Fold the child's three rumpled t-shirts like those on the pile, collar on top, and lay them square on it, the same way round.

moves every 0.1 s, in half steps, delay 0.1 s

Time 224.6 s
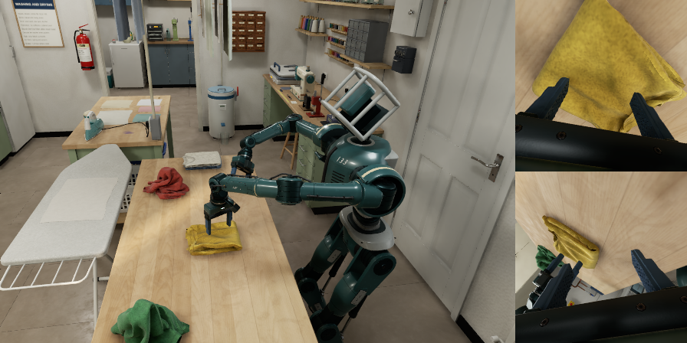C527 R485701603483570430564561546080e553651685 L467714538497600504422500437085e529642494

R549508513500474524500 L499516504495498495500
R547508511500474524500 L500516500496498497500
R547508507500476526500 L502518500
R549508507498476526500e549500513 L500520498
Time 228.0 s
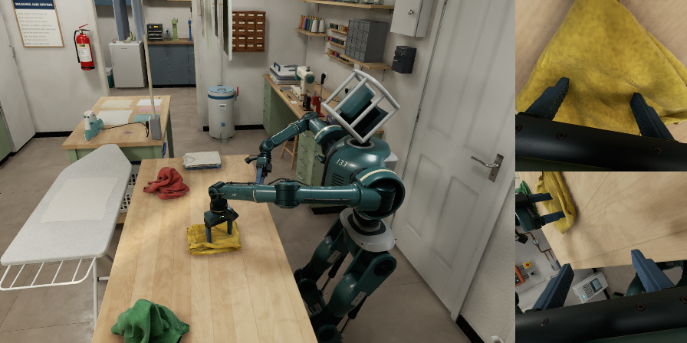C527 R508705607483562423513578561080e576650692 L468725539499600500418499443085e529649500

L510502501500534498500
L512504502500536500500
L512504502500538500500
L512504502500538498500
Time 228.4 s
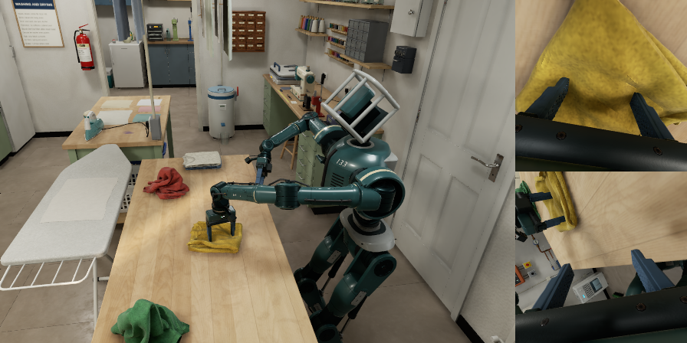C527 R508705607483562423513578561080e576650692 L470725539499600500407499464085e529649498

L512504502500538498500
L514504502500538500500
L514504502500538500500
L514504502500536498500
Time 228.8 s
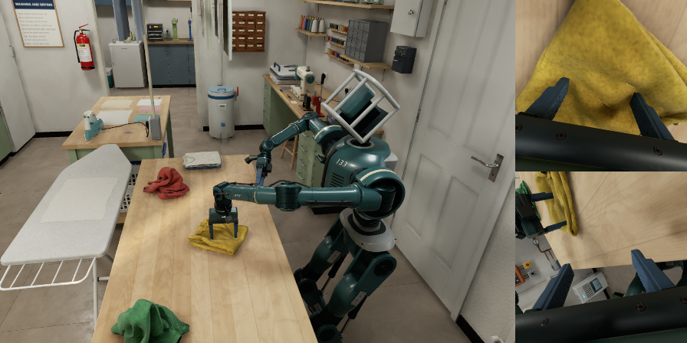C527 R508705607483562423513578561080e576650692 L472725540499600500400499491085e529649496

L514504502500536498500
L514504502500538498500
L514504502500538500500
L514506502500538500500
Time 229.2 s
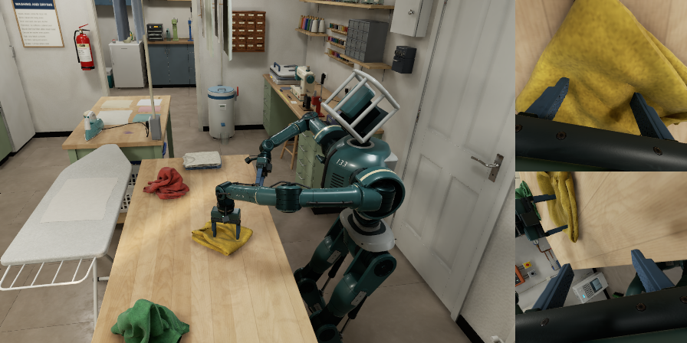C527 R508705607483562423513578561080e576650692 L475725540500600500402500518085e529649494

L514504502500538498500
L516504500500538498500
L516504502500536500500
L516504502500538500500
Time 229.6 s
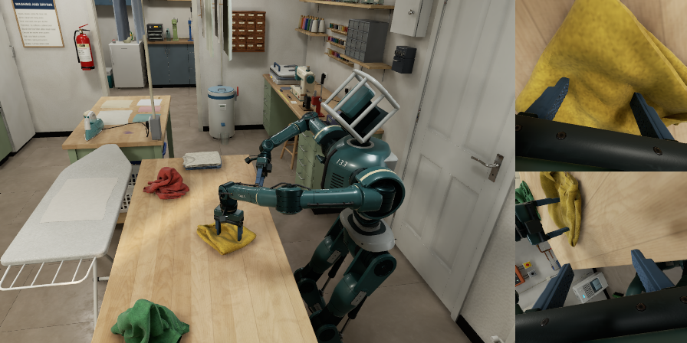C527 R508705607483562423513578561080e576650692 L478725540500600501410500543085e529649491

L518506503498538498500
L518504501498538498500
L516504500500538500500
L516504502500536500500
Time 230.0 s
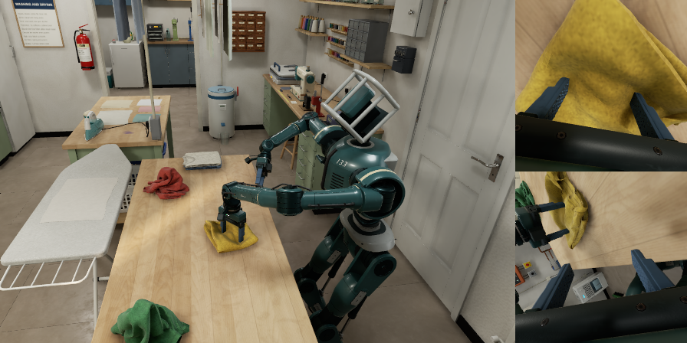C527 R508705607483562423513578561080e576650692 L481725541500600500425500566085e530649489

L518504503500536498500
L518506501500538498500
L518506501500538500500
L518504503498538500500
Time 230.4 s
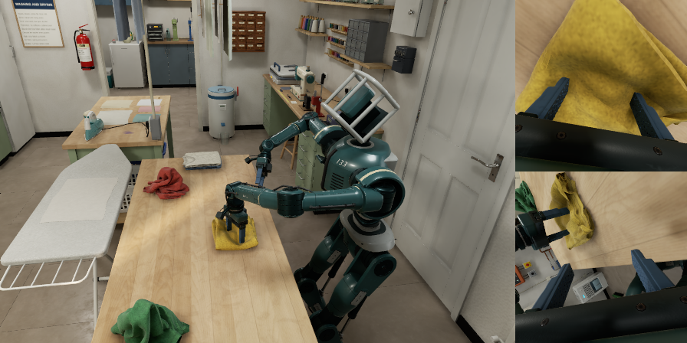C527 R508705607483562423513578561080e576650692 L484725542500600501445499583085e530649487

L516504502498538498500
L516504500500538498500
L518506501500536500500
L518506501500538500500
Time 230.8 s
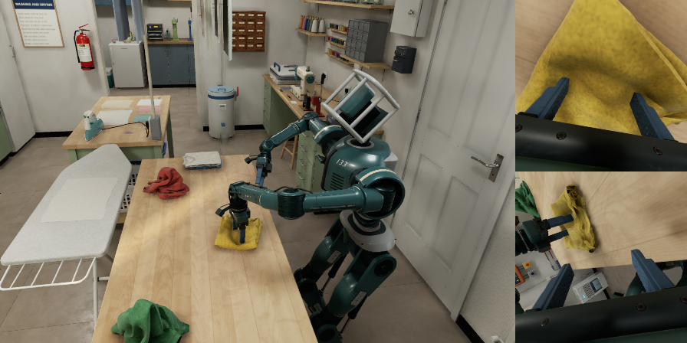C527 R508705607483562423513578561080e576650692 L487725542500600501469500595085e531649485

L518504503498538498500
L518504503498538498500
L518506503500538500500
L518506501500536500500
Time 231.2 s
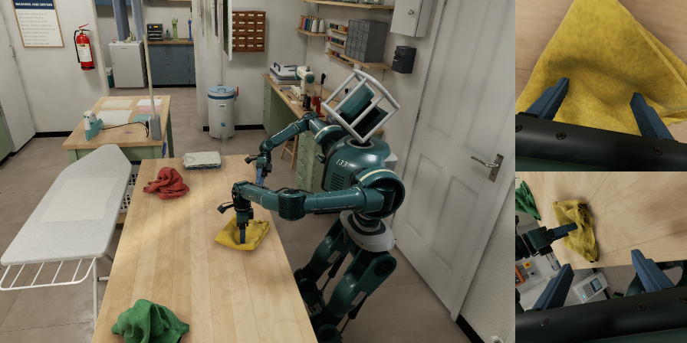C527 R508705607483562423513578561080e576650692 L490725543500600500495500600085e531649484

L520504501500536498500
L520504501498538498500
L518506501498538500500
L516506502500538500500
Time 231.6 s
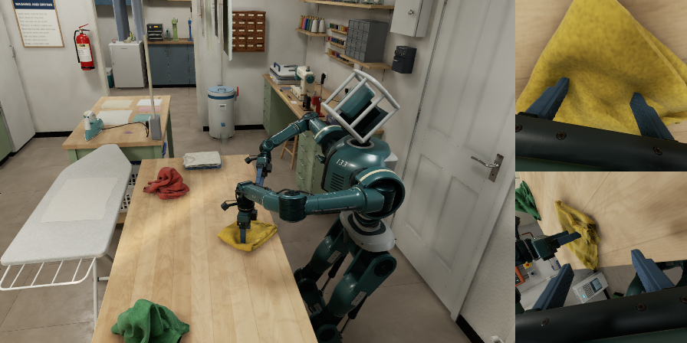C527 R508705607483562423513578561080e576650692 L494725543500600500522500598085e531649482

L516504502500538500500
L516504502500536498500
L516504500500536498500
L516506500500538500500
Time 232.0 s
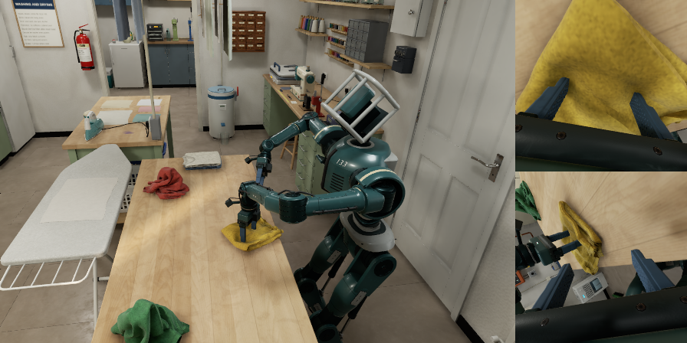C527 R508705607483562423513578561080e576650692 L497725544501600500547500588085e532650481

L518504503498538500500
L522504503498538500500
L526504504500536500500
L534504503500532500500
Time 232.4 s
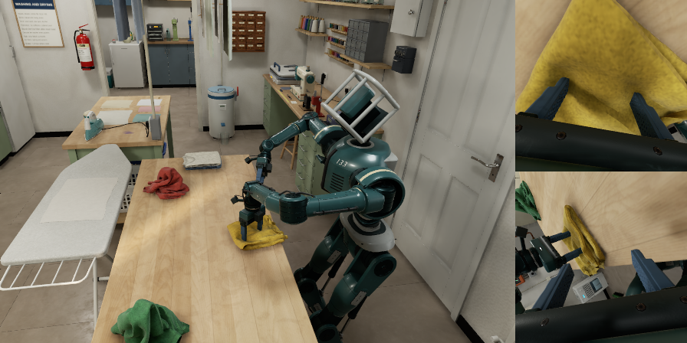C527 R508705607483562423513578561080e576650692 L501725545500600499569500573085e532650480

L542504506500524500500
L544504507
L538504504
L528504502
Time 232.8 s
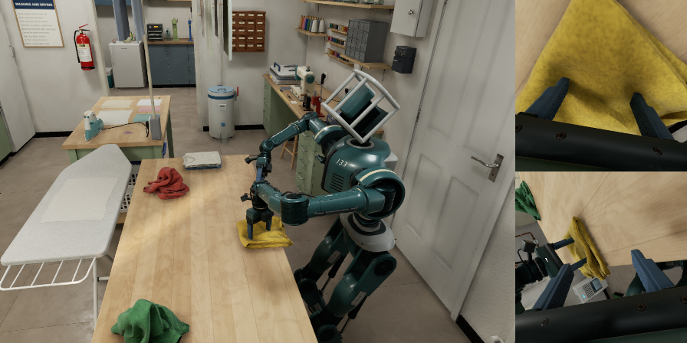C527 R508705607483562423513578561080e576650692 L509725546500600500578500563085e532650478

L516504502
L508504501
hold
hold
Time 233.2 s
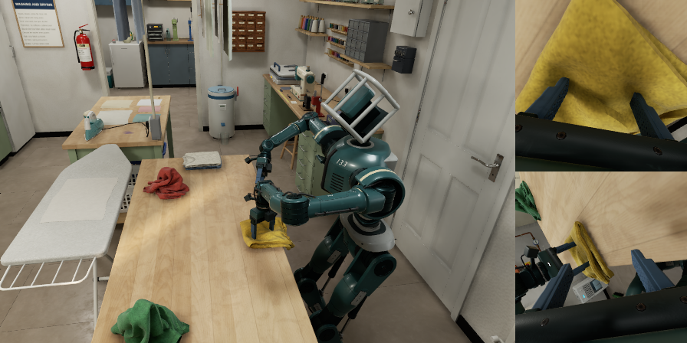C527 R508705607483562423513578561080e576650692 L512725547500600500578500563085e533650478

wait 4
R502502498 L502500498500500498494
R507506495 L500492498
R516510488498498502500 L498478498
R525514483495496505500 L498464498
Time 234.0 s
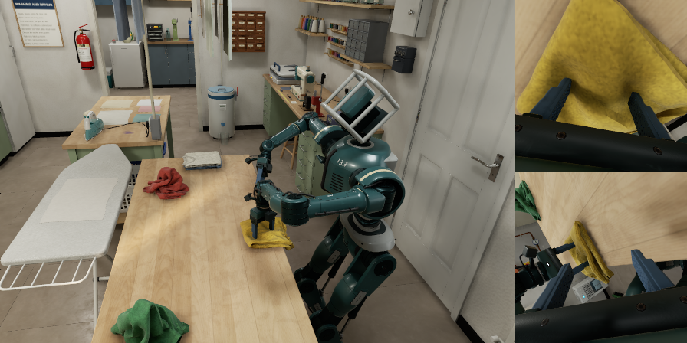C527 R509706607484562423513578561080e576650692 L512724547501600500578500563079e533649477

R532522478495496507500 L501456494504494501500e507472483
R534526477497496508500 L502458488510488503500
R530524476497496506500 L507470481516480504504
R523520479497496504500 L512484474519474505500
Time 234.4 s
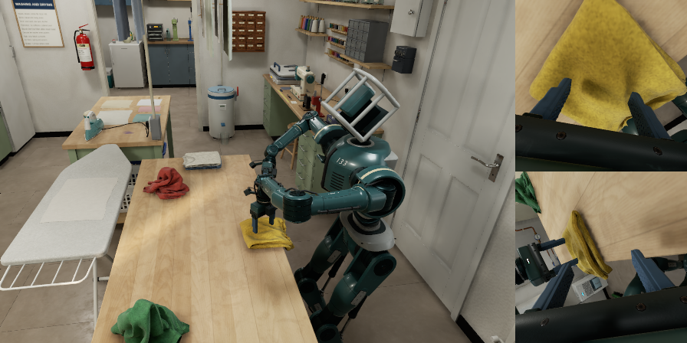C527 R515710603483559421508581559080e577649692 L512716545499600503575498566079e534644473

R519516483497496504500 L517492466521472507500
R516512486497498504500 L520494461521472507497
R516510486499498504500 L523494455521472505500
R514510486499498504500 L523496453521472505500
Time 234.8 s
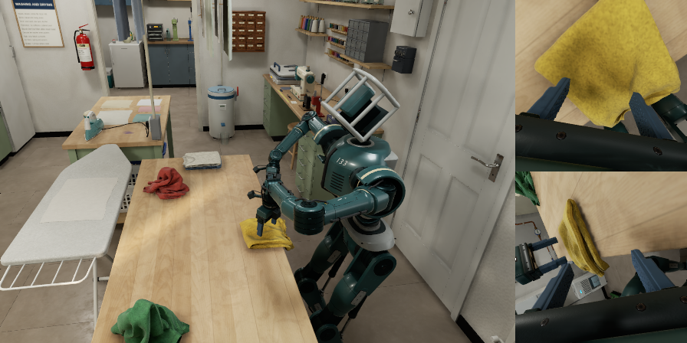C527 R519713599483557419504582557080e576650692 L515713538492598517561491579080e542645459

R512512486497498504500 L524496451521474507500
R512512488497498504500 L525494453521474507500e571506430
R512510488497498504500e498508500 L529494456519472505500
R512510490499498504500 L530496460519472505500
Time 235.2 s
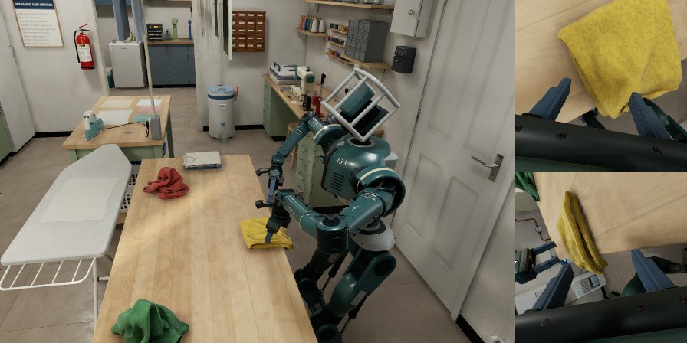C527 R522716596483555418501583556080e575650692 L521712528482594530545481587080e557648442

R512510490499496504500 L528498464521472505500
R512508488497496506500 L525496469523474506500
R512514488497498506500 L526502478526478502500e578510465
R510514489499498504500 L524506485529484498500
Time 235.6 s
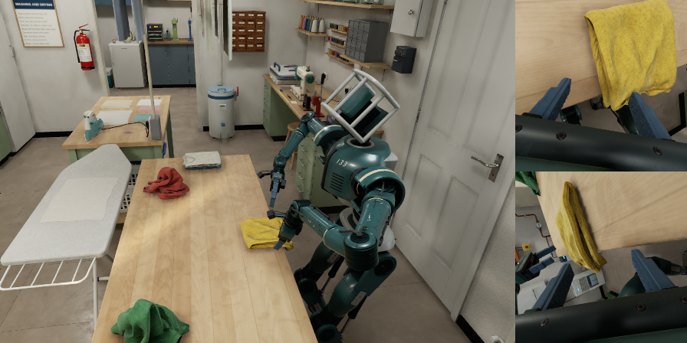C527 R525718594483553417497584555080e574652692 L527711520471587540527468591080e574652432

R512514490499498504500 L526510490531486497500
R512512490497498506500 L526514492533484497500
R512512488497498506500 L526518492531484497500
R512512488497498504500 L524522491531486497500
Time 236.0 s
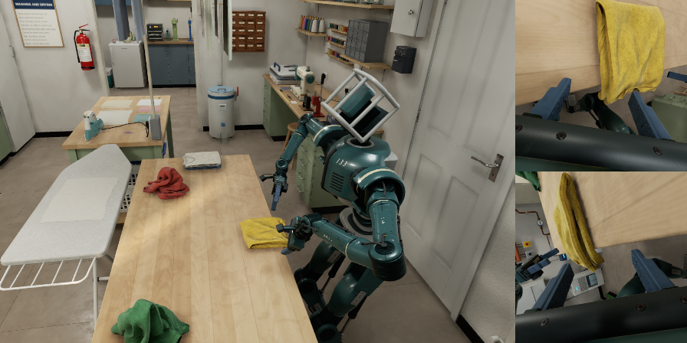C527 R527721591482552416493584553080e572653691 L532713518466577554516448584080e591654426

R512514488497498504500 L526526492531486497500
R512516490497496506500 L527530492533486497500
R511516492 L527532496533486497500
R509514491499498504500 L525532498531484497500
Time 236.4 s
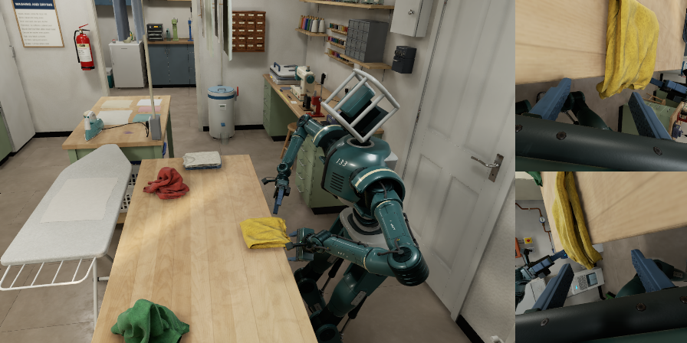C527 R530724589482549415489585551080e570655691 L538719516462563567507429570080e603656425

R507510491499498504500 L518524501523488497500
R503506496 L510516501514492498500
R502504498 L506512503510496500500e504510501
R500504498498500502500 L506510501508498499500e514518502
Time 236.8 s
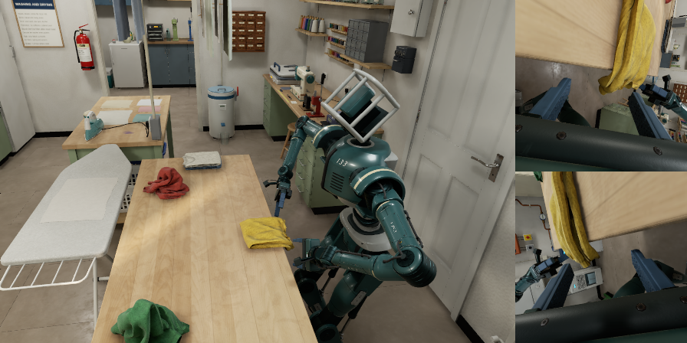C527 R531726587482548414487585551080e568656690 L542724516456552573499418557080e606657425

R502504498e500506498 L506510501508498499500e520522503
R502502498 L504508501508498499500e519518505
Re492494497
Re492492497 Le507504505
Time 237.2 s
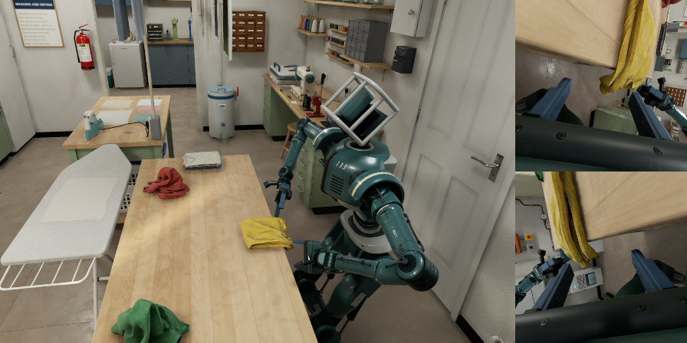C527 R532726587481547414486585550080e569658691 L543726516454549574497416554080e609662425

R500498500e489486494 L500498500e503494505
hold
L500502502502500500500
hold
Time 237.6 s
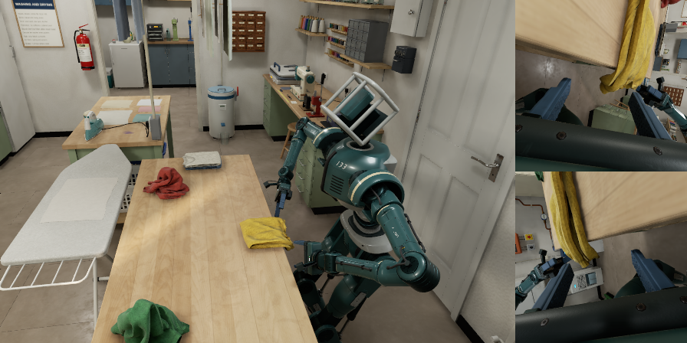C527 R532726587482547414486585550080e568658690 L543726516454548575497415553080e610662425

hold
R503502496502498502510 L499502504500502502510
R501502490501496506500 L499506508497502504500
R502504484501494508500 L498508516497504508500
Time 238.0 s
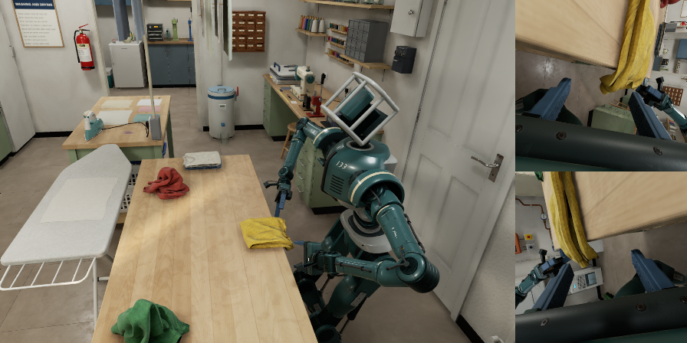C527 R532727587482548414485585550083e568658690 L543727517454547575498415552082e609663425

R503506482502494510500 L498506524495506509500e455498501
R504508476504494515500 L498508528494508513500e435490502
R505512464505490519500 L493510535489510519500
R509512455505488523500 L494514542487512520500
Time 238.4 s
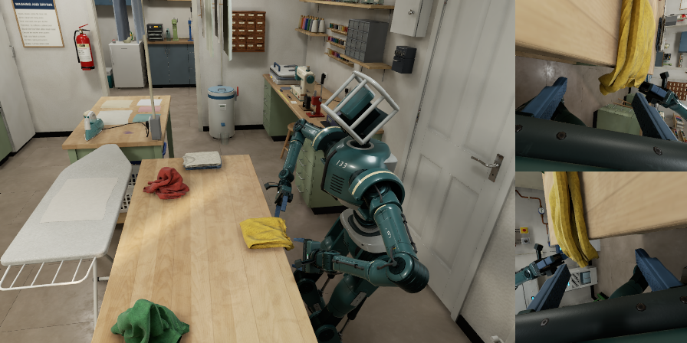C527 R532728583482548414476583551090e565661689 L542728521454547576507417555090e601663426

R507506451505490519500 L491510545489510517500e414504519
R506504446504492513500e439520473 L488504551492508511500e419510524
R500502443e428514465 L488502553
R500502445 L487500549
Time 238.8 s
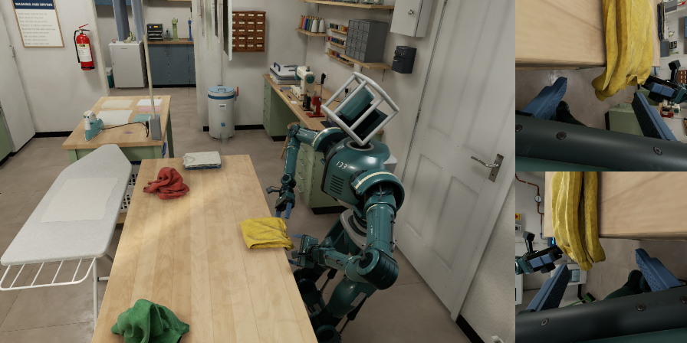C527 R534730572482548414461577551090e555667685 L540730531454547575521423560090e582664429

R503500456500500500500e443508465 L488500543
R502496470 L491500531
R501496480 L495500519
R500500488 L497500510
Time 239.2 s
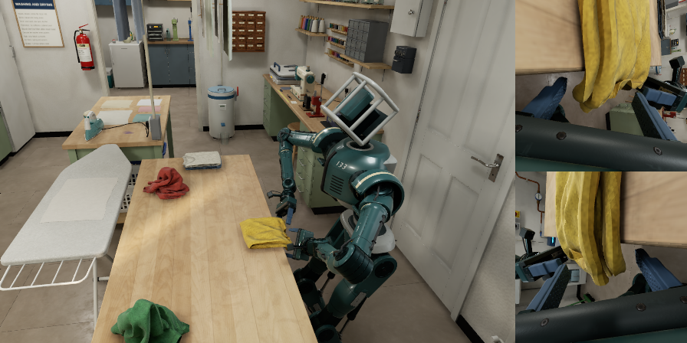C527 R534730563482548414460576551090e543669677 L537730540454547575521423561090e569665435

hold
L500500502
hold
hold
R498496502499504494465 L498498498503496496465
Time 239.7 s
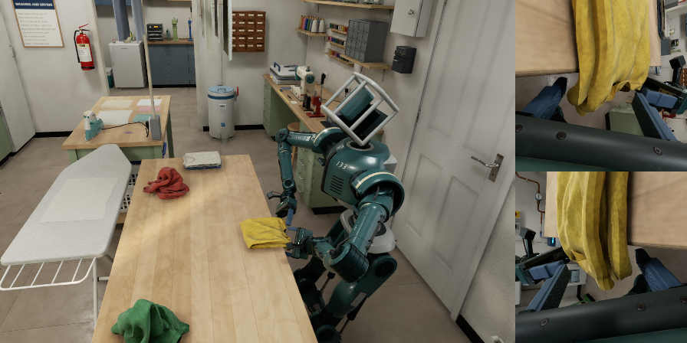C527 R534730561482548414460576551090e542669676 L537730542454547575521423561090e567665437

R493492503496508487500 L495494495505494493500
R491490505496510485500e504486503 L495494495506494489500
R491492505496508485500 L497494495506494489500
R494496501498506490500 L498498498505496495500
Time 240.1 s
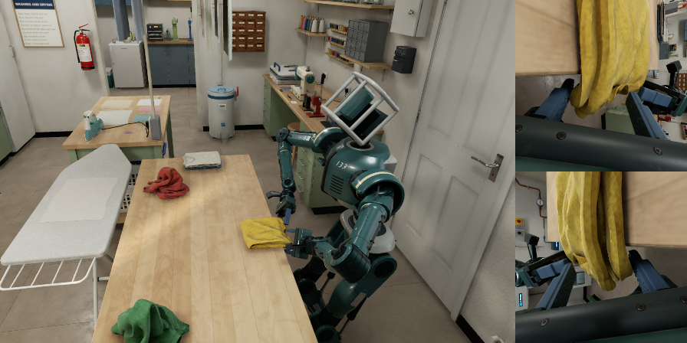C527 R533729562481548414469580551069e542668676 L536729541454547575515421559067e568665436

R498502502
R500498500500500500500
hold
hold
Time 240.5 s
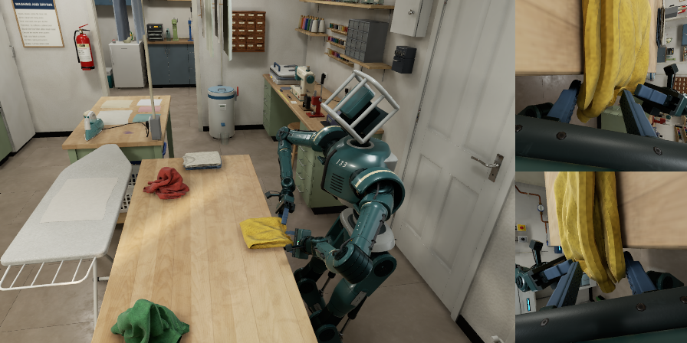C527 R533728562481548414473582551055e543667677 L536729541454546575512419557055e569665435

R500502502498502498460 L499500496501498496460
R497504504499504494460 L499500494503496492460
R497504506499504494460e498496500 L499502494505494491490
R497502504499502494490 L499502494505496493490
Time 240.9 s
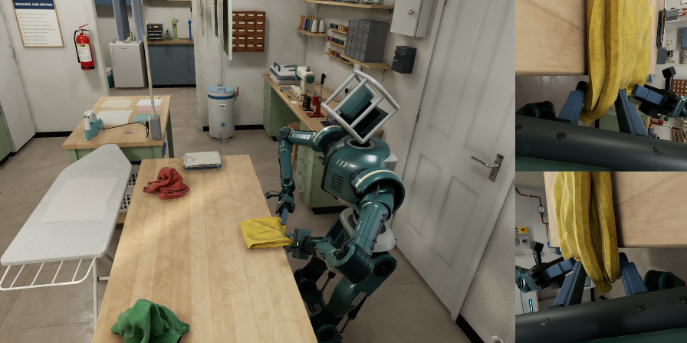C527 R532728563481548414477583551039e543667677 L536729540454547575508418556035e570665435

R497504504497502493490 L497502493505496493490
R497504504497504491490 L499500494505494493490
R497504504499504494490 L501502494503494490492
R499502504499504494490 L499502494503496492492
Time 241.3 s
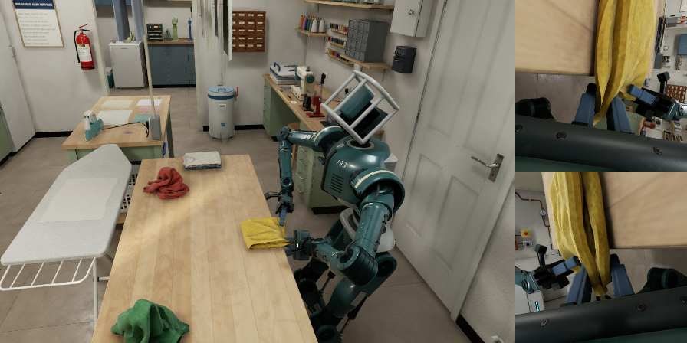C527 R532729563482547414482585550021e544667677 L536729538453547575501415553011e573666434

R499502504499502496490 L497502493503498496500
R500500502500500498491
R498502502500500500493
R495504503502502500495
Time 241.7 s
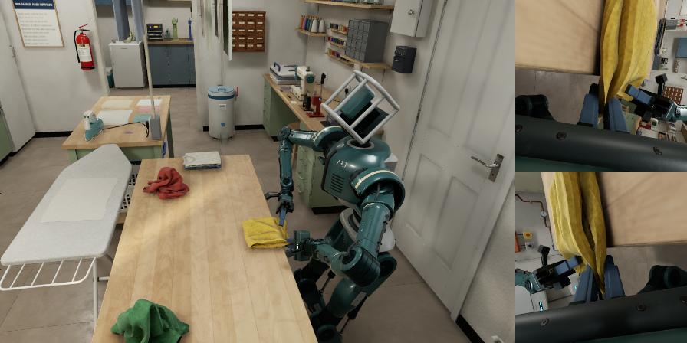C527 R532729563482547413484585549009e544667678 L536729538454547576499414552008e574666433

R495506505502502500495
hold
hold
R495504503503504496500 L496496497501496496500
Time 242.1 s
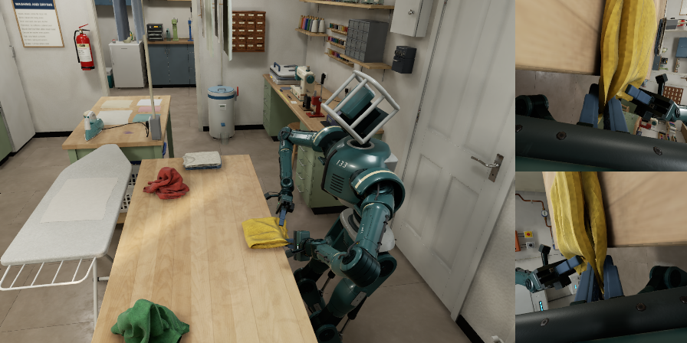C527 R532728563482546413483586549008e545668678 L536729538454546576499414552008e574666433

R495500503501506492500 L496490497501494494500
R495494503500510488500 L496482499503492490500
R495486503501512482500e488476496 L494474499508490487500
R495476503500514476500 L494464499511488481500
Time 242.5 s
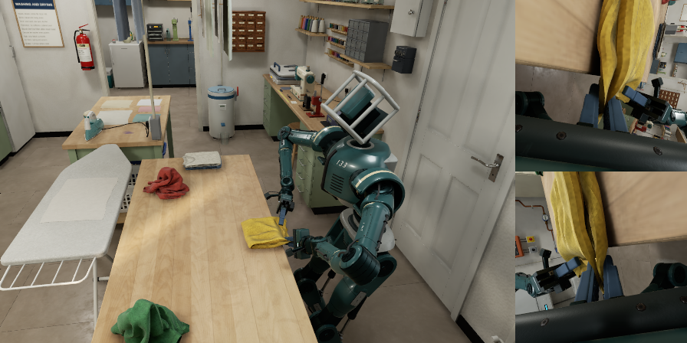C527 R532727563482547414491587549008e544667678 L535727538454547575492413549008e573664433

R494468501496516473500e488462498 L492458499514484476500
R490462499494518471500 L490458499514482474500
R486460498493518469500 L488458496516484472500
R484460500493518469500 L486460496516484472500e501462496
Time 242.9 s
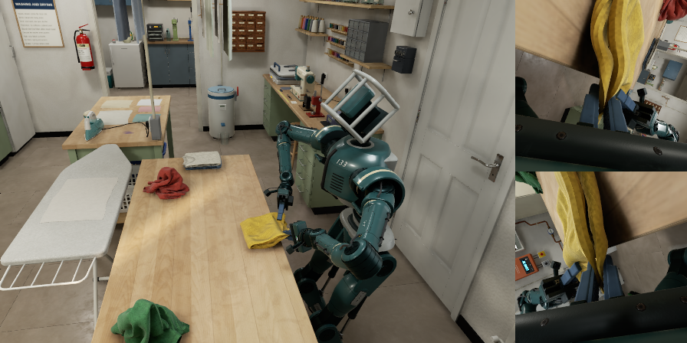C527 R530720563482549415515587547008e541659677 L534718538454548575472412538008e574658432

R482460499493518469500 L484460496516482472500e496458499
R480458499493518469500 L481460495516482472500e493452503
R480458497493516469500 L479462493516484472500e493448505
R480456497493516469500 L479460495516484472500
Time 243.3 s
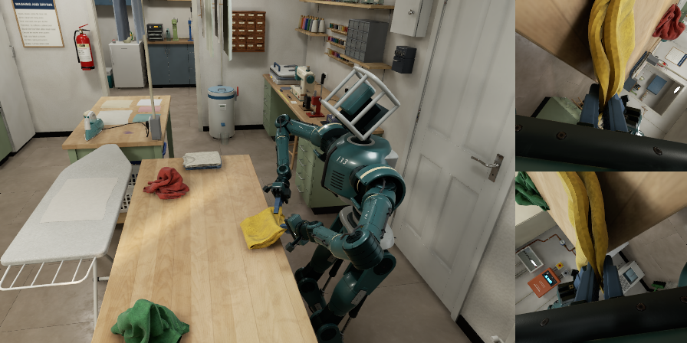C527 R526711562482548414540583539008e540651677 L530709537454547575450416523008e573650432

R480460497493518469500e492442487 L481462495516482472500e497448508
R479458495493518467500 L479458495516482472500e498440512
R475452494495518467500 L475452494516482472500
R473450494495518469500 L470448496514484472500
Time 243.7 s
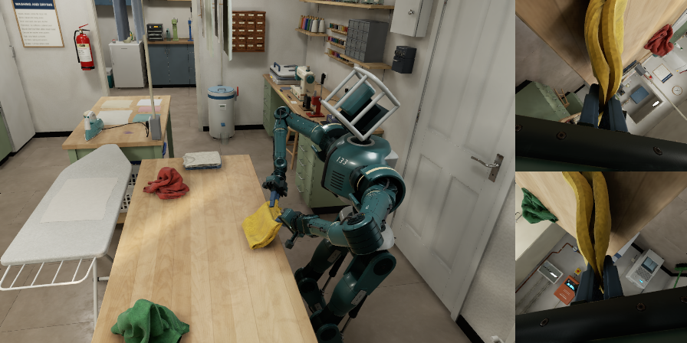C527 R522702561484548414563572528008e538640674 L526701536455547576432426505008e572639433

R468450495492518471500 L466448495514484472500
R462452496493518469500 L462450494516482472500
R458450496493516469500 L463448492516482472500
R458448494493516469500 L461446488516484472500
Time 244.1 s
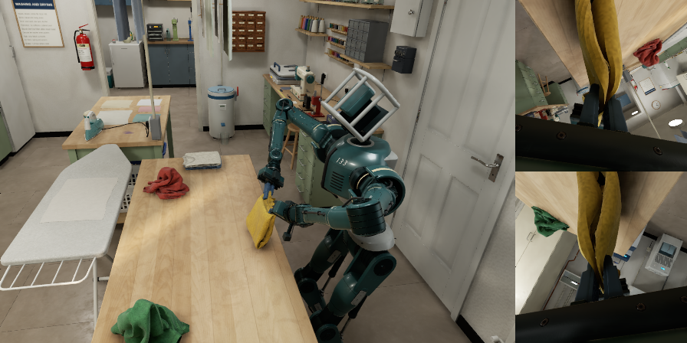C527 R515690560484548414581557517008e538629672 L519690535455547576419442488008e573627436

R458446494493518469500 L459446488516484472500
R460446494495518469500 L459446488514484472500
R461444492495516467500e510474487 L459446488514484472500e515478510
R459442492493516469500 L459444488516484472500
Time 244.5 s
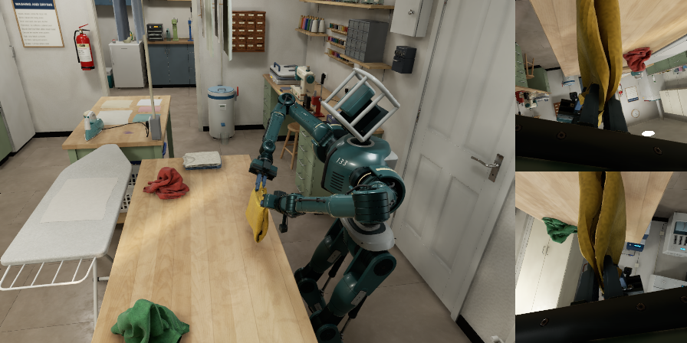C527 R506679558485548414593537504008e539621669 L510678533457547577411462473008e575619438

R457438489493516469500 L460440486516484472500
R453436489495516467500 L455436487514484472500
R453442489495516467500 L455440487514484472500
R459452492494514473500 L459450488514486476500
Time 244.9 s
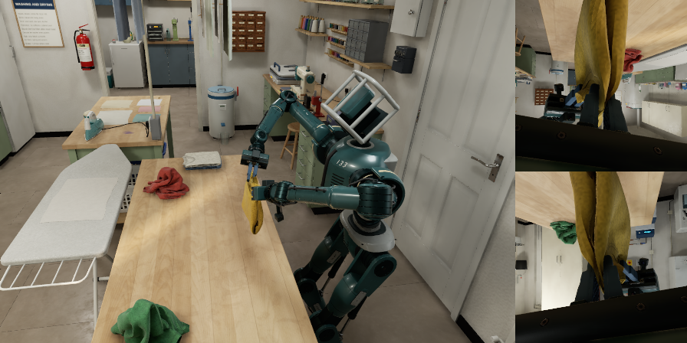C527 R497666555487548413599514492008e540617666 L502665531458547577410485460008e577616440

R469462493495510479500 L467460489511490481500
R481474495498508486500 L479472493506494487500
R488482498499506492500e494504499 L489484494503496492500
R494492501499502496500 L495494495e499506496
